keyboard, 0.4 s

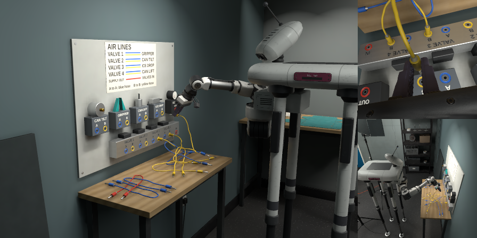R -16 351 1966, -49 82 29, -51 0 -86, 14. Base. Camera 1491, 0 19 98, 100 0 0

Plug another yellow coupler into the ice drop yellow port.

> a6 f1 w5 x13
